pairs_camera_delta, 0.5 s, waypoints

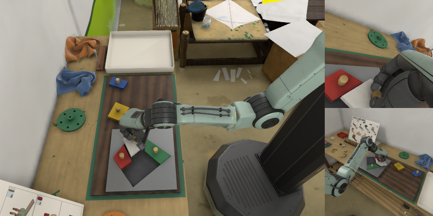R -107 110 914, 0 59 80, -81 -47 35, 9, tips 20 41 148, 31 70 150, 8 70 149, -13 51 70. Camera 876, 0 -60 -80

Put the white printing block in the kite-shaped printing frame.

position x=+0 y=+2 z=+2 rotation rx=+0.0 ry=-0.2 rz=+0.7 grip=-9 thumb thumb_x=+0 thumb_y=+8 thumb_z=-2 index index_x=-1 index_y=-5 index_z=-1 middle middle_x=+0 middle_y=-5 middle_z=-2 ring ring_x=+0 ring_y=+0 ring_z=-2
